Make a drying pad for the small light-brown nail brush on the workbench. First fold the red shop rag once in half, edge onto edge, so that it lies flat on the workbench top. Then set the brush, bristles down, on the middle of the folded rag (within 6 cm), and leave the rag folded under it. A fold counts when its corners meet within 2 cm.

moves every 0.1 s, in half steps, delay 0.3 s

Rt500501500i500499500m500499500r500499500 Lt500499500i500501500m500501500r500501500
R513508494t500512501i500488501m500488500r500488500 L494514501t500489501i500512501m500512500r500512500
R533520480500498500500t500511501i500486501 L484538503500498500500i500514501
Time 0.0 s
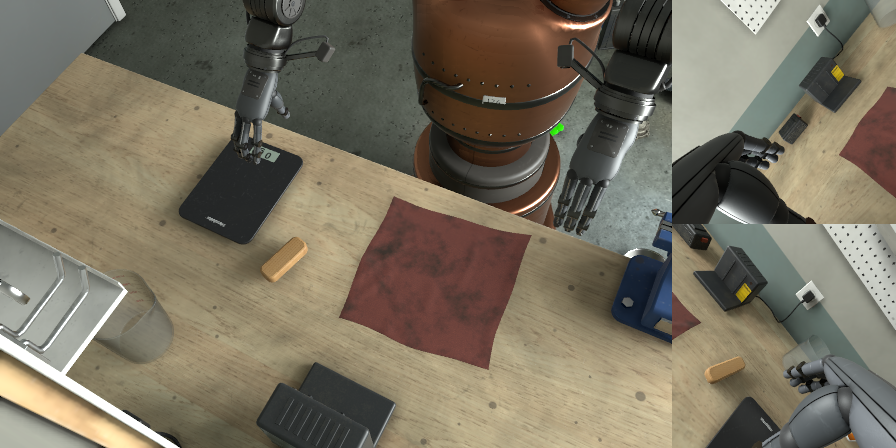C559 R453695409500600500453500412081t513490603i518589604m503590605r489590602e491598483 L561674361500600499547501588081t513510603i518411604m503411605r489410602e608593442

R552534466500496500500t500514501i500487501m500488500r500489500 L475564503500496500500t500486501i500513501m500512500r500512500
R568546456500496500500t500512500i500489500m500488500r500489500 L468584502500494500500t500488500i500511500m500512500r500512500
R573554454500496500500t500504500i500499500m500499500r500494500 L466596503t500496500i500502500m500501500r500507500
R573556454500496500500t501515499i500492499m500496499r500493500 L467598505500496500500t501485499i500508499m500504499r500506500
R573558454500496500500t500503500i500499500m500499500r500496500 L469596506499496498500t500497500i500501500m500501500r500503500
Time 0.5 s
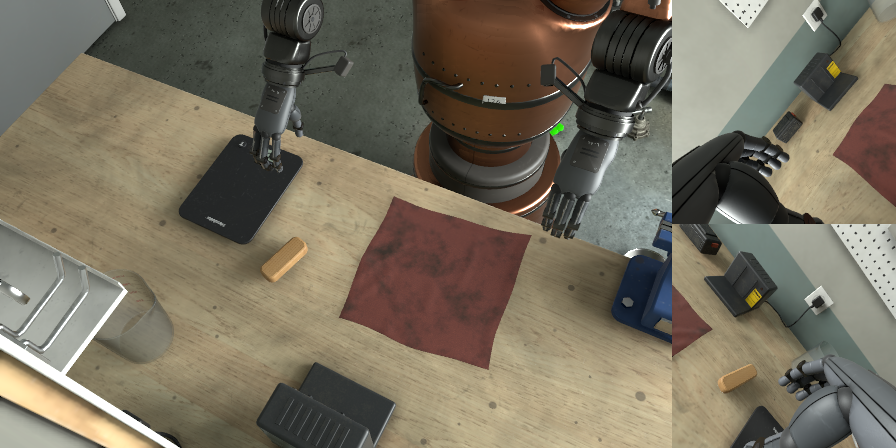C559 R461700403500600500455500411060t513503605i518574606m503577605r490577602e494600478 L557684362499600499545501589060t513497605i518426606m503423605r489423602e604594439

R571560455498496501500t501515498i500491499m500493499 L471594505497496499500t501485498i500509499m500507499r500503500
R569564458498496501500t500498500i500499500m500495500 L475596503498496501500t499502500i500501500m500505500
R567570459500496500500 L479600501500496500500i500499500m500503500
R558570463500496500500 L483594502500496500500i500497501
R546566471500496500500i500502500 L486584502498496501500i500498500
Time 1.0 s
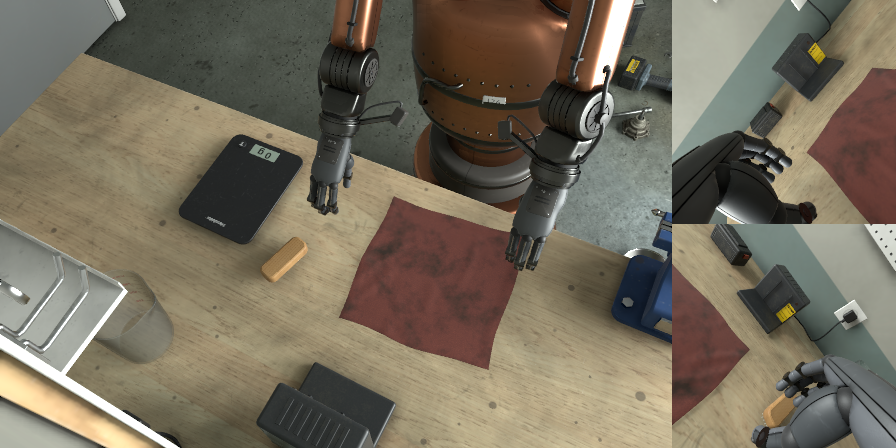C559 R482717391500600499458499409038t513517604i518566605m503570605r490569602e507611462 L548711363500600499542501591039t513484604i518435605m503431605r490431602e577603430

R533554482498496501500i500501500 L490566503497496499500
R521540488498496501500 L494546501499496498500
R513524494 L496526502
L499510503
R500500500
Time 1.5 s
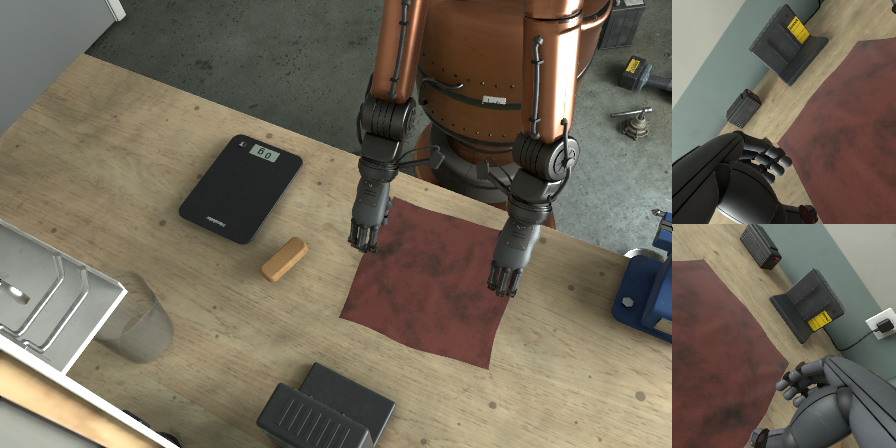C559 R494733383500600500462499408043t513512604i518567605m503567605r490568602e516626451 L544733363500600499539501592044t512488604i518432605m503432605r490432602e558621425

R498498501
hold
hold
R502516499 L500516500
R504532498 L500534500
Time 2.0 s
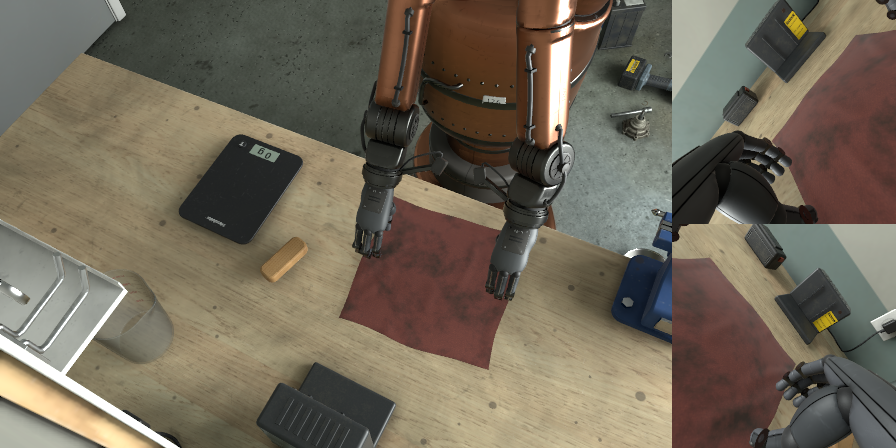C559 R496736382500600499462499407043t513512604i518567605m503567605r490568602e517629449 L543736363500600499538501593044t512489604i518432605m503432605r490432602e556624424

R501540497 L500540500
R501538497 L500538500
R502530499 L500530500
R501520502 L501520502
R501510502 L501510502
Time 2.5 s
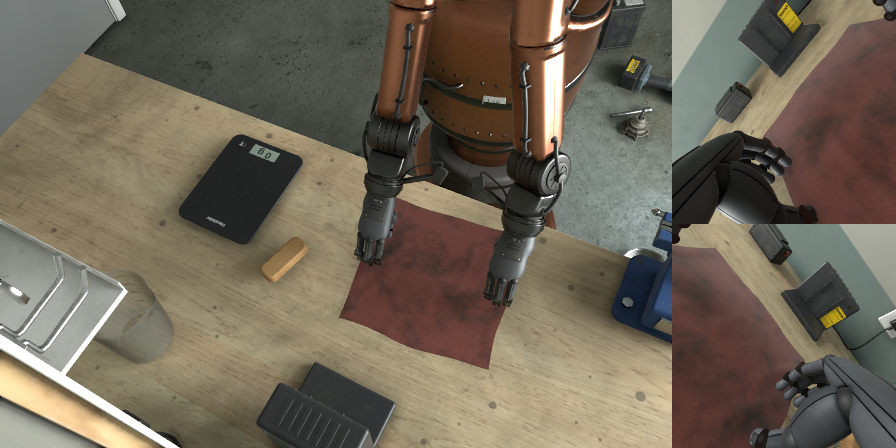C559 R496742382500600499462499407043t513512604i518567605m503567605r490568602e517633448 L543742363500600499538500593044t512489604i518432605m503432605r490432602e554629422

L502504499500498500500
Rt500499500
Lt501500500
Rt499500500r500496500 Lr500504500
R501506502t500508500i500496500m500498500r500494500 L501506502t501492499i500504500m500502500r500506500
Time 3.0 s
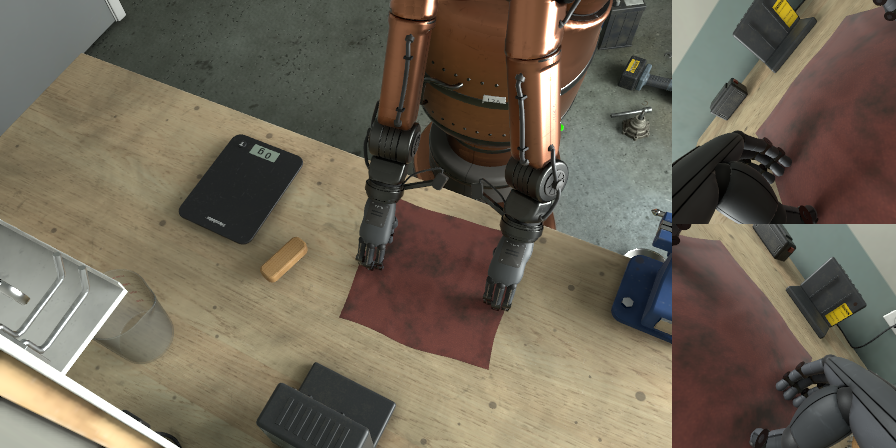C559 R496747381500600499462499407043t513512604i518568605m503567605r490568602e516637446 L543747363500600499537501593044t512489604i518432605m503432605r490432602e553634421

R501508502t501516498i500491499m500496500 L501508502t501484498i500509499m500504500
Rt502521496i500488498m500494499 Lt502478496i500512498m500506499
R498508501t502520495i500489498m500494499r500496500 Lt502482496i500511498m500506499r500503500
Rt501514496i500491498m500493499r500495500 Lt501487497i500509499m500507500r500505500
Rt500503500i500496500m500496500r500494500 Lt500497500i500505500r500506500
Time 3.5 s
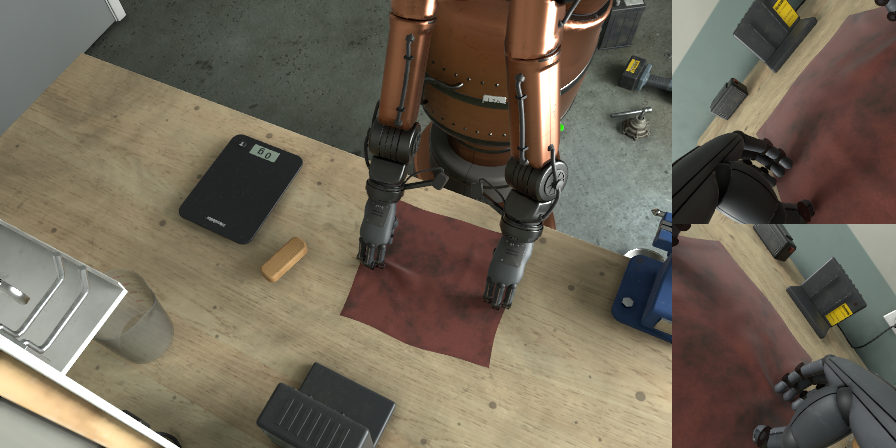C559 R496747381500600499462499407032t513518604i518562605m503565605r490563602e516637446 L543747363500600499537501593032t513480603i518437605m504434605r490437602e552634421

Rt499500501i500497500m500497500r500495500 Lt500499500i500504500m500504500r500505500
Rt499497502i500499501m500498501r500495500 Lt499502501m500502500r500505500
Rt500499501i500498501m500498501 Lt500500501i500503500m500502501r500504500
Rt500505499i500495499m500496500r500497500 L503504501t500497500i500504500m500503501
Rt501507498i500494499m500496500r500497500 Lt500494498i500505499m500503500r500502500
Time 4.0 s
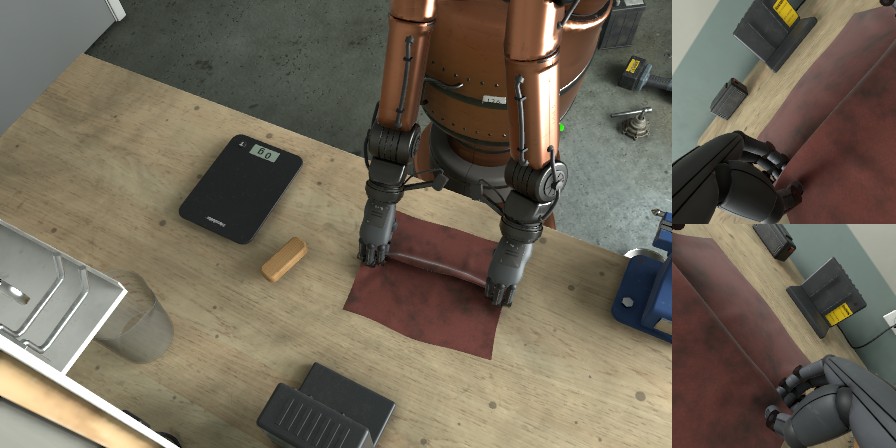C559 R496747381499600499462499407009t514533601i518553603m504557603r490556602e516638446 L543747363500600499537501593009t514466601i518447604m504443604r490444602e552634421

Rt501509497i500494498m500496499r500497500 Lt500492497i500506499m500504500r500503500
R501502502t501507498i500495499m500496500r500497500 Lt500492497i500506498m500504499r500503500
Rt500507498i500495499 L501502502m500503500
Ri499494499m500497500r500498500 Li499506499m500502500r500502500e495502503
Rt501508497i499493498m500497499r500497500 Lt501493497m500502500r500502500
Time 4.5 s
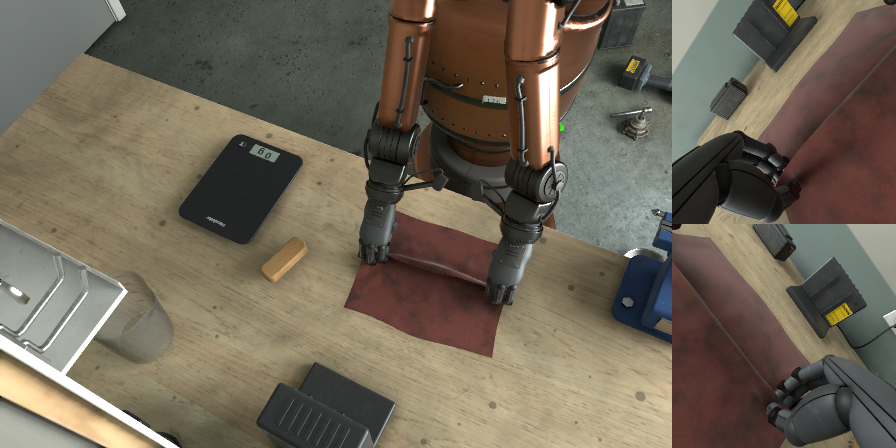C559 R496747381499600499462499407001t514537601i518549603m504552603r490551602e516638446 L543747363500600499537501593001t514463600i518451603m504448603r490448602e552634421

Rt501508497m500497499 Lt501492497i499507498r500502500
Rt501506498m500498500r500497500 Li500507498m500502500r500502500
Rt501508497i500492498m500497500 Lt501491497i500508498m500502500r500502500
R499502503t501509496 Lm500503499
Rt501510496i500491497m500497499 Lt501490496i500509497r500502500
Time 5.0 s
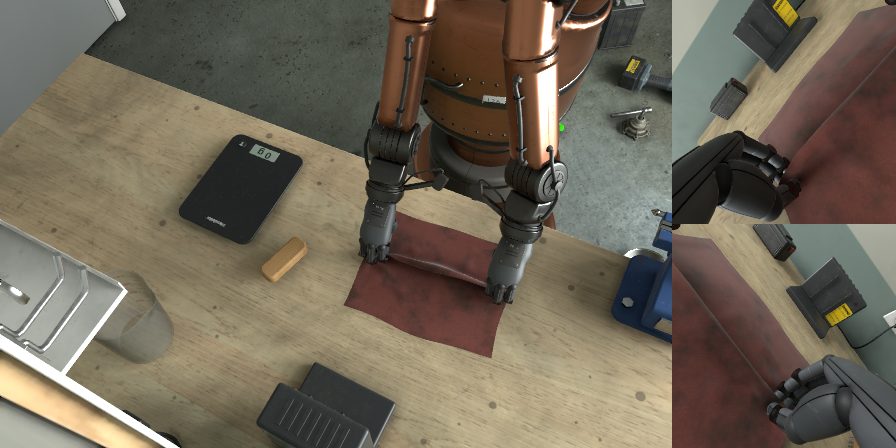C559 R496747381500600499463499407000t514537601i517549604m504549603r490548602e516638446 L543747363500600499537501593000t514463601i517451604m504451603r490452602e552634422

Rt501511496m500497499r500499500 Lt501489496m500503499
Rm500497499 L501502502
Ri499491497m500497499r500499500 Li499509497
Rt501511495i499490497r500499500 Lt501489495m500503499r500501500
Rm500497499r500499500 Li499510496
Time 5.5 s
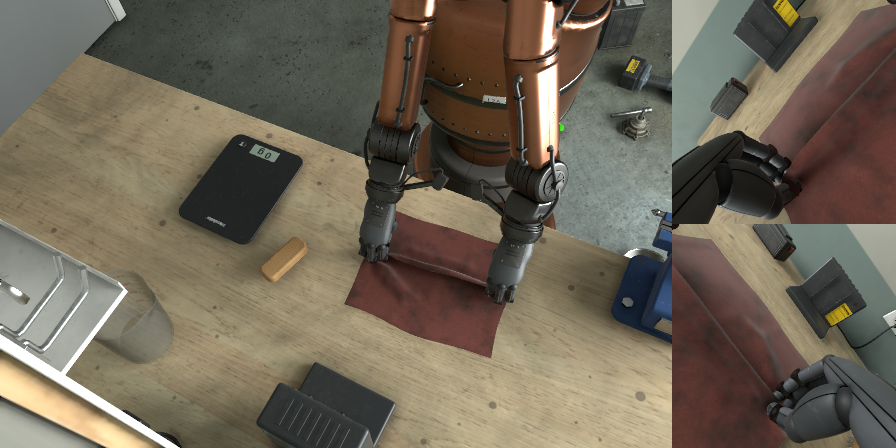C559 R496747381500600499462499407000t514538602i518548604m503548604r490546602e516637446 L543747363500600499537501593000t514463602i518451605m504452604r490454602e552634422

Rm500496499r500499500 L501504502r500501500
Ri500490496 Lt501489495
R499504503502500499500t501505498i500494498m500499500r500502500 Lt500494498i499507498m500501500r500498500
Rt500493501i500502499m500506500r500507500 L500502500502500499500t499507501i500498500m500494501r500493500
Rt499485502i500508500m500510501r500512500 Lt499515502i500493500m500491501r500488500
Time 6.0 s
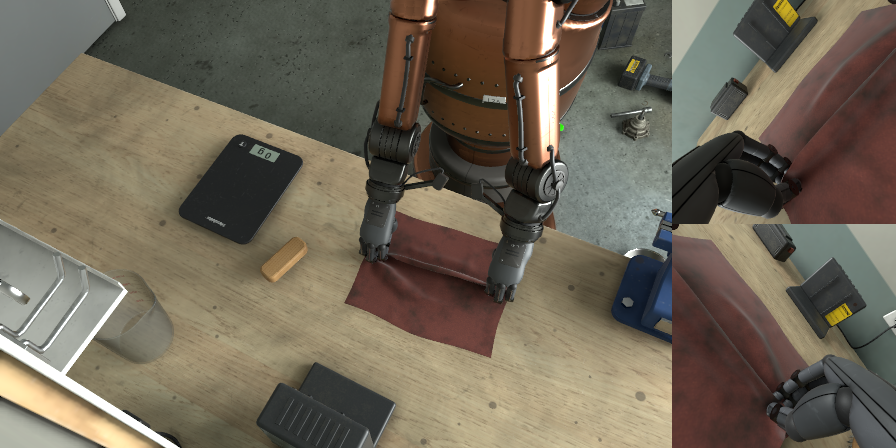C559 R496747381500600499463499407000t513538602i517548605m503547604r490544603e516637446 L543747363500600499537501593000t514463602i518451605m504453604r490455602e552634422

Rt499484502i500509500m500510501r500509500 Lt499516503i500492501m500491501
Rt499488502i500510501m500508501r500507500 L501502502i500491501
R498502501t500492501i501507501 Li500493501m500495501
Rt500494501i501505501m501504501 Li500494501
Rt500490501i501508501m501507501r500505500 Lt500508500i500491500m500493500r500495500
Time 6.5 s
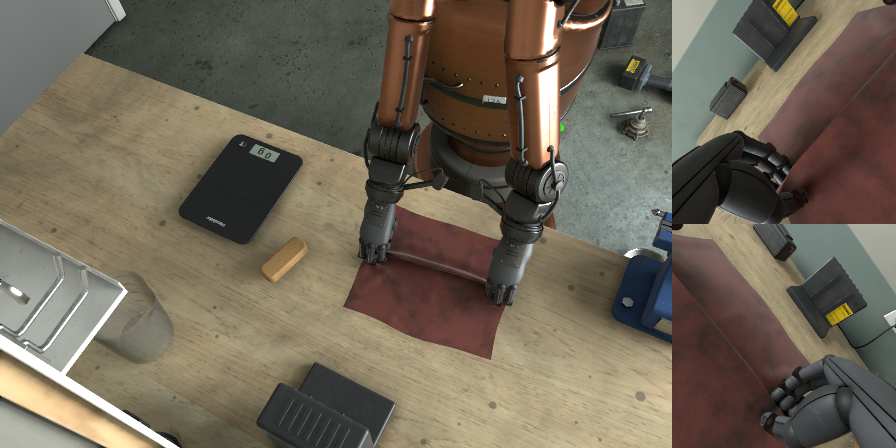C559 R496747381500600499463499407016t513525604i517554605m503555605r490555602e516637446 L543747363500600500537500593017t513475604i518446605m503445605r490444602e552634421

Rt500490500m501507500 Lt500509500i500492500m500493500
R501504502502498499500t500491500i500507500m500507500 Lt500509500i500493500m500493501
Lm500496500
Rt500494499i499507499m500506500r500505500 Lt500509499i500494500m500493500r500496500
Rt500497500i499506500 Li500494500
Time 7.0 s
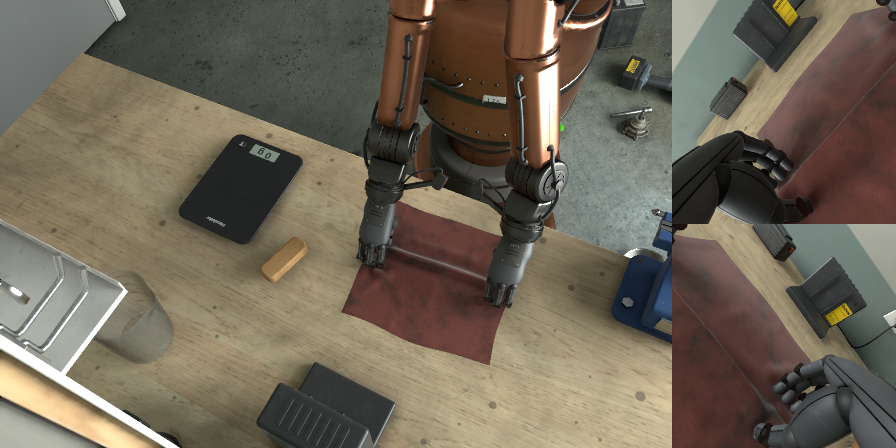C559 R496746381500600499463499407033t513517605i518563606m504562605r490560602e516637446 L543747363500600500537500593031t513481605i518437605m503438605r490440602e552634421

Rt500495500i499508500m500509500r500507500 Lt500510499i500491499m500491500r500493500
Rt500498501i500506500 Lt500503500m500493500
R498502501m499506501 L500502500t500499501
R498498501 L500498500t500496501i500500501m500497501
R498494501t500508499i500496500m500499500r500497500 L499494498t501492500i500506501m500501501r500503500
